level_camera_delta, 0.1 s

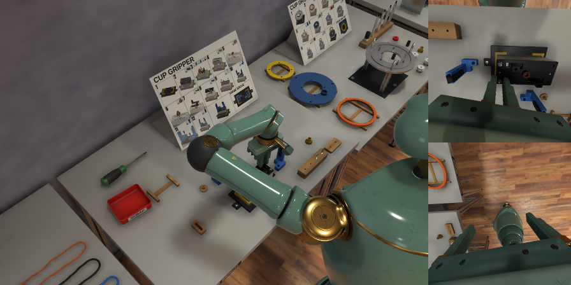R 756 952 880, 0 100 -1, 82 0 -57, 110. L 162 1085 833, 0 100 0, -83 0 -55, 14. Base. Camera 1184, 0 76 65, 100 0 0

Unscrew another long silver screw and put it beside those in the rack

R500500500 L500500500500490500486 B500500500
